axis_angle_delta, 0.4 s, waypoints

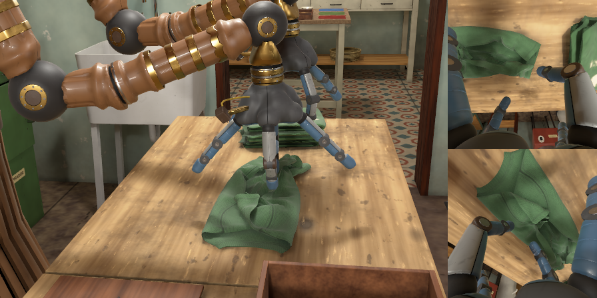R 653 -196 87, 5 0 -100, 8 100 0, 54, tips 0 -37 179, 146 0 158, 0 37 179, -145 0 159. L 698 19 138, 4 -1 -100, -57 82 -3, 90, tips 0 55 179, 146 0 157, 0 -55 179, -146 0 157. Camera 611 -1205 500, -5 94 -34, 100 4 -3

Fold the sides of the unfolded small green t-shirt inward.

right position: -0.4 1.2 -1.4; rotation: 0.02 0.00 1.00 8.8; gripper: 3.3; thumb: 0.0 1.1 0.0; index: 0.1 0.0 0.0; middle: 0.0 -1.1 0.0; ring: -0.2 0.0 -0.1
left position: 0.1 -0.1 -0.1; rotation: 0.02 0.53 0.85 1.5; gripper: 8.8; thumb: 0.0 0.0 0.0; index: 0.0 0.0 0.0; middle: 0.0 0.1 0.0; ring: -0.1 0.0 0.0
